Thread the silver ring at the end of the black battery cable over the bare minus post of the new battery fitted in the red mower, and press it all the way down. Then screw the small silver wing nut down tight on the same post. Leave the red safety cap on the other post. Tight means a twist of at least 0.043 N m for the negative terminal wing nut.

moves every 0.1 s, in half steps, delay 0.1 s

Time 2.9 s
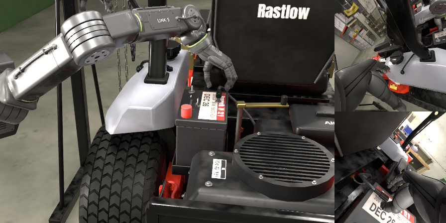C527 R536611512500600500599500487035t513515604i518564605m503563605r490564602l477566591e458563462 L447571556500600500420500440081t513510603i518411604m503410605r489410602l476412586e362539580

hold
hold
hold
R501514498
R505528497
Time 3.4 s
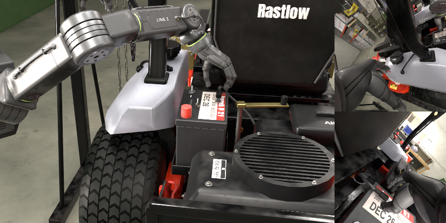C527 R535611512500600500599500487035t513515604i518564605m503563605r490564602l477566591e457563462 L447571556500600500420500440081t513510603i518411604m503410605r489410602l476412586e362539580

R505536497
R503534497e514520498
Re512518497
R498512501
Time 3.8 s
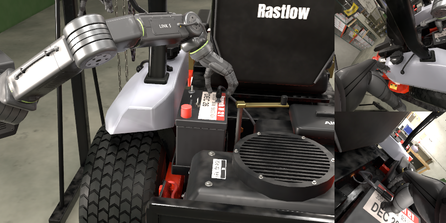C527 R537616512500600500599500487035t513515604i518564605m503563605r490564602l477566591e459565461 L447571556500600500420500440081t513510603i518411604m503410605r489410602l476412586e362539580

R496502501
hold
hold
Rt500505500i500495500m500496500r500495500l500494500
hold
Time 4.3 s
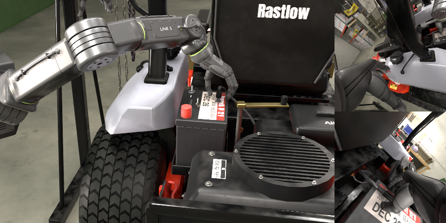C527 R537617512500600500599500487035t513515604i518564605m503563605r490564602l477566591e460567461 L447571556500600500420500440081t513510603i518411604m503410605r489410602l476412586e362539580

Ri500495500m500496500r500495500l500494500
Rt500504500i500495500m500496500r500495500l500495500
Ri500495500m500496500r500495500l500495500
Rt500504500i500495500m500496500r500494500l500495500
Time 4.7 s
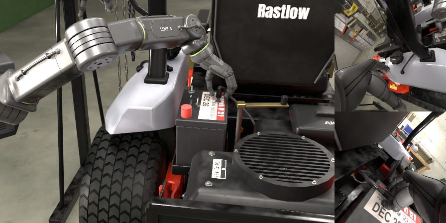C527 R537617512500600500599500487023t513521604i518556605m503558605r490557602l477558591e460567461 L447571556500600500420500440081t513510603i518411604m503410605r489410602l476412586e362539580

Rt500504500i500495500m500496500r500494500l500496500
Rt499504500i500495500m500496500r500494500l500496500
Rt499504500i500495500m500496500r500494500l500496500
Rt500499500i500499500m500496500r500494500l500496500
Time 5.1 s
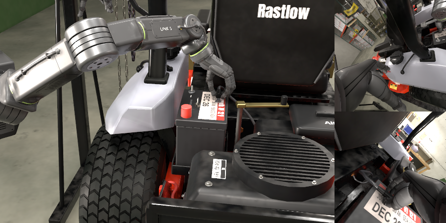C527 R537617512500600500599500487014t513525605i518551606m503553605r490549602l477552591e460567461 L447571556500600500420500440081t513510603i518411604m503410605r489410602l476412586e362539580

Rt500499500m500495500r500494500l500496500
Rt500502499i500497499m500501500r500498500l500496500
Rt500511497i500493498m500500499
Rt501519494i499490496m500498498
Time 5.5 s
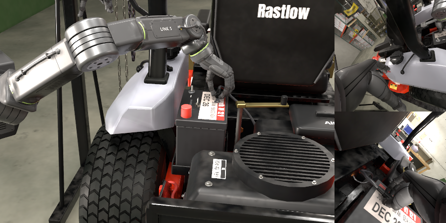C527 R537617512500600500599500487013t513525604i518551606m503551605r489544603l476547591e460567461 L447571556500600500420500440081t513510603i518411604m503410605r489410602l476412586e362539580

Rt502522492i499487496m500495498
Rr500497498
Rt502519493i499487495
Ri499486494m501494497r500498499
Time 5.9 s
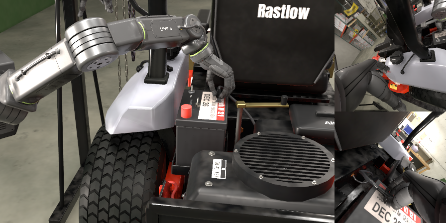C527 R537617512500600500599500487011t512528604i518551606m503551605r489543602l477546591e460567461 L447571556500600500420500440081t513510603i518411604m503410605r489410602l476412586e362539580

hold
hold
Ri500490496m500495498r501499498l504494497
hold
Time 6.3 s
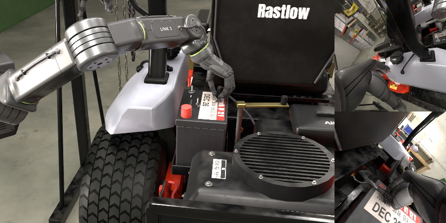C527 R537617512500600500599500487010t512527604i517550606m504551605r489543601l477546591e460567461 L447571556500600500420500440081t513510603i518411604m503410605r489410602l476412586e362539580

Rl504494497
Rr500499498l503494497
Ri499489496m500494498l503494496
Rl502494496
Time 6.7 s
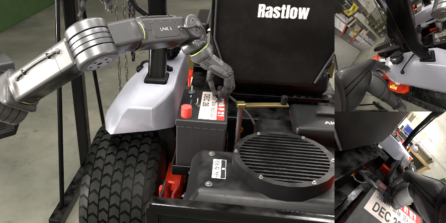C527 R537617512500600500599500487011t512528604i518551606m504551605r490541598l482537587e460567461 L447571556500600500420500440081t513510603i518411604m503410605r489410602l476412586e362539580

Rl502494496
Rl502495496
hold
hold
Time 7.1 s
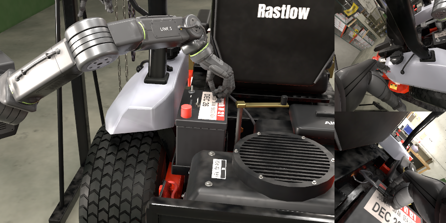C527 R537617512500600500599500487010t512528604i517551606m503551605r490540598l485530582e460567461 L447571556500600500420500440081t513510603i518411604m503410605r489410602l476412586e362539580

R496492501
R494486502500502500500
R490482503500504500500
R485482504499508498500
